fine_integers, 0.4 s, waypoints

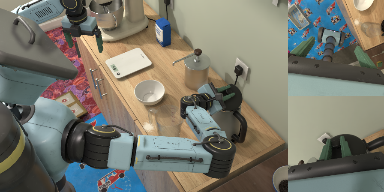R 519 -541 1067, 76 -61 -24, -65 -64 -42, 23. L 422 -8 1283, 0 0 -100, 0 -100 0, 110. Camera -395 -546 2056, 62 25 -75, 30 -95 -7
51868,-54106,106743,20025,-12605,18430,2286,42198,-761,128350,-31411,-13,4,11000

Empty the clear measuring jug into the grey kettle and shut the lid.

52930,-53041,104589,20235,-9340,16195,1508,42157,-744,128357,-31420,-16,7,11000
